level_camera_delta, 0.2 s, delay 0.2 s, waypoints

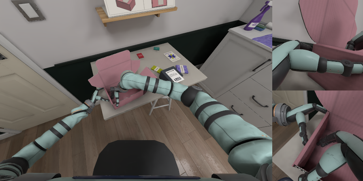R -133 509 253, -22 80 -56, -51 40 76, 81, tips 14 -8 102, 17 82 106, 3 89 105. L -189 522 322, 87 34 37, 21 43 -88, 72, tips 69 16 82, 16 -72 106, 3 -65 105. Base. Head 0 47. Camera 1314, 0 84 54, 100 0 0

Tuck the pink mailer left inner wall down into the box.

R496500497501491501498t499502500i501498500m500500500 L501500499500500500501t503498498i501502500m501491501 B500500500 E501500
